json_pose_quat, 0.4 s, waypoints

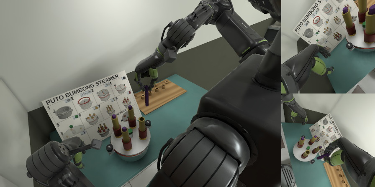R 342 59 1149, 0 0 -100, 83 56 0, 7, tips 15 34 124, 24 56 125, 6 58 125, -10 42 60, -21 40 54. L 369 369 972, 0 0 -100, -93 35 0, 41, tips 15 -19 124, 23 -75 125, 6 -75 125, -10 -40 66, -22 -39 60. Base. Camera 11 356 1470, 61 -49 -62, -66 -75 -6
{"right": {"position": [0.342, 0.059, 1.149], "rotation": [0.000, -0.471, -0.882, -0.001], "gripper": 0.007, "thumb": [0.015, 0.034, 0.124], "index": [0.024, 0.056, 0.125], "middle": [0.006, 0.058, 0.125], "ring": [-0.010, 0.042, 0.060], "little": [-0.021, 0.040, 0.054]}, "left": {"position": [0.369, 0.369, 0.972], "rotation": [0.001, -0.568, 0.823, 0.000], "gripper": 0.041, "thumb": [0.015, -0.019, 0.124], "index": [0.023, -0.075, 0.125], "middle": [0.006, -0.075, 0.125], "ring": [-0.010, -0.040, 0.066], "little": [-0.022, -0.039, 0.060]}, "base": [0.000, 0.000, 0.000]}

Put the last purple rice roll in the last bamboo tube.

{"right": {"position": [0.321, 0.112, 1.144], "rotation": [-0.001, -0.457, -0.890, -0.002], "gripper": 0.000, "thumb": [0.015, 0.038, 0.124], "index": [0.024, 0.054, 0.124], "middle": [0.006, 0.057, 0.125]}, "left": {"index": [0.023, -0.074, 0.125], "little": [-0.021, -0.039, 0.060]}}
